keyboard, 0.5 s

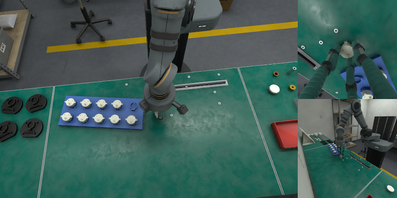R 12 697 256, 0 100 0, 15 0 -99, 33. Base. Camera 1528, -4 91 41, 100 4 0

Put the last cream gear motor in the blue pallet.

> r11 x6
